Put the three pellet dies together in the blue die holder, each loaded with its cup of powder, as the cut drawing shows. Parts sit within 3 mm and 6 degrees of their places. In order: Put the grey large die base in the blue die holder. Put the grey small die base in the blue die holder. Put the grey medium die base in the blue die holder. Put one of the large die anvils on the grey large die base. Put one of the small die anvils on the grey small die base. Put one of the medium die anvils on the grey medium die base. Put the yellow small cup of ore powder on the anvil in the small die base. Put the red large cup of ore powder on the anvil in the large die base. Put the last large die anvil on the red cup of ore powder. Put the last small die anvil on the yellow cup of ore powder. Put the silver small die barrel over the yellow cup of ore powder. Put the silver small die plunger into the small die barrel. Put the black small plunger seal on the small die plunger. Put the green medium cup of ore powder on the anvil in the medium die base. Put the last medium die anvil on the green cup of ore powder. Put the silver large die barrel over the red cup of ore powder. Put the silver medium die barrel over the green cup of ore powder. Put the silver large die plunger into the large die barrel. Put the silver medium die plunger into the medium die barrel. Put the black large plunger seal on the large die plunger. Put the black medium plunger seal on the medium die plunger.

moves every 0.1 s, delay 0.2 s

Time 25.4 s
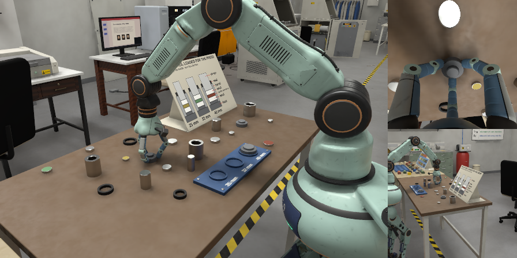C523 R461624478500600500402500480039t500473646i524514646m476514646e519504447

R528473486
R536472481
R541473479
R544477477
R546486476
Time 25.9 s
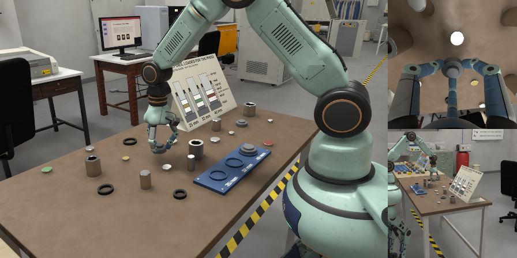C523 R473612472499600500402499480039t500473646i524515646m476514646e529491441

R548495475
R549501475
R548505476
R541513480500500498500
R532519484
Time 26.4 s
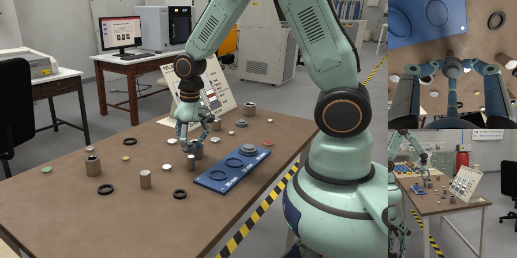C523 R498606458499600500402499480039t500473646i524515646m476514646e547477431

R523520488
R515517492
R508509496
Rt500520491i474483486m525484486
hold
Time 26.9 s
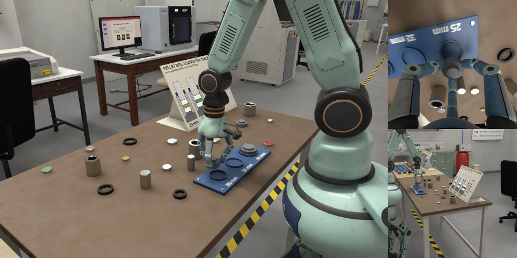C523 R514614450500600500402500480039t500473646i524515646m476514646e549476430

hold
R505502495
R509505491
R507506493
R504507496
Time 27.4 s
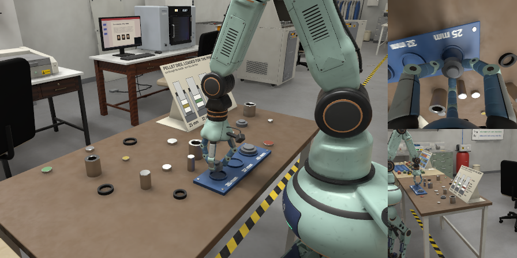C523 R516617448500600500402500480039t500473646i524515646m476513646e548476430

R501507499
R500506500
R500505500
R500505500t500516494i480487490m519488490
Rt500505499i493495498m507496498
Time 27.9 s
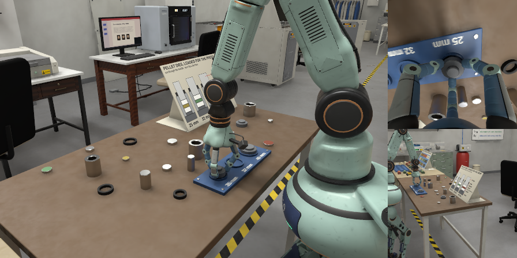C523 R518621447500600500402500480039t500473646i524515646m476513646e546477431

Rt500499500i501501500m499501500
Rt500498499i503502500m497502500
Rt500496499i504503500m496503500
Rt500492500i508505501m492505501
R500501500i506503500
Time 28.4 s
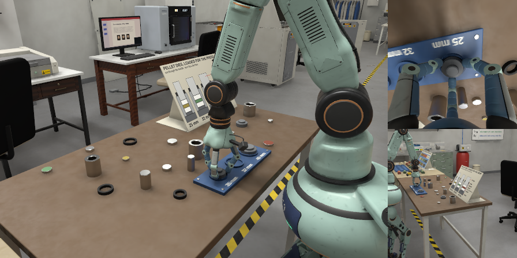C523 R518621447500600500402500480044t500470646i527516646m475514645e545478431

Ri503502500
Rt500499500i501500500
hold
hold
R500492500
R501483501
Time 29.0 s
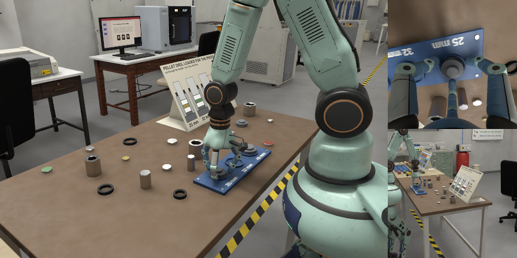C523 R518622447500600500402500480059t500463646i533519646m468519646e544478431

R503477508
R506476518t500495500i504502500m496503500
R509478530
R512482541
R514487546m498501500
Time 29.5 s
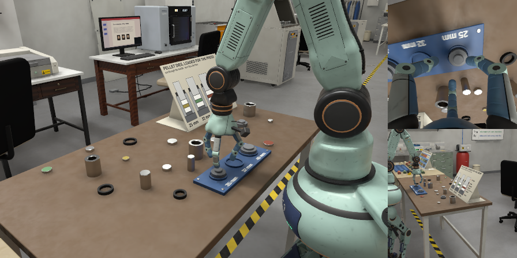C523 R519613451500600500402500480061t500462646i533519646m467519646e553474429

R515491548501500500500i501501500
R515496548
R516499549
R516501549
R515501549
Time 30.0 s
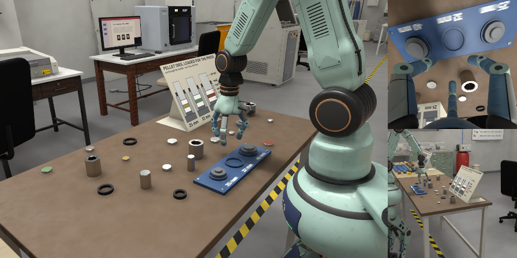C523 R528606478499600499402499480069t500458646i537521646m463521646e558473435

R515502549
R516502548
R516502549
R515503549
R515503549
